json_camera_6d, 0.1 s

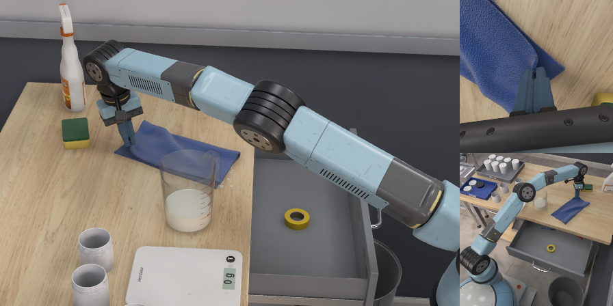R -248 -35 1872, 13 76 64, -91 35 -23, 3. Camera 1990, 2 -82 -57
{"arm": {"position": [-0.248, -0.035, 1.872], "rotation": [0.396, 0.547, -0.737, -0.909, 0.349, -0.229], "gripper": 0.003}}

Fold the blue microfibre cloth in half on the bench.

{"arm": {"position": [-0.261, -0.024, 1.870], "rotation": [0.356, 0.569, -0.742, -0.924, 0.334, -0.188], "gripper": 0.000}}
